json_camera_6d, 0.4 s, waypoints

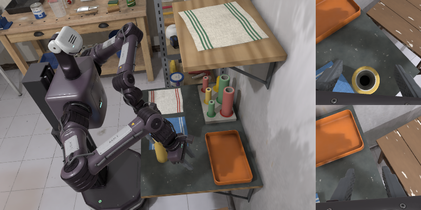R 133 227 1007, 58 64 51, -24 73 -64, 45. L 7 130 1112, 53 80 28, -66 60 -46, 85. Base. Camera 1114, -12 -68 -72
{"right": {"position": [0.133, 0.227, 1.007], "rotation": [0.777, -0.253, -0.576, -0.239, 0.729, -0.642], "gripper": 0.045}, "left": {"position": [0.007, 0.130, 1.112], "rotation": [0.532, -0.059, -0.845, -0.657, 0.602, -0.455], "gripper": 0.085}, "base": [0.000, 0.000, 0.000]}

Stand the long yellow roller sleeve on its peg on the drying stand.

{"right": {"position": [0.133, 0.227, 1.007], "rotation": [0.777, -0.253, -0.577, -0.239, 0.729, -0.641], "gripper": 0.045}, "left": {"position": [0.017, 0.189, 1.180], "rotation": [0.532, -0.059, -0.845, -0.657, 0.602, -0.455], "gripper": 0.085}, "base": [0.000, 0.000, 0.000]}
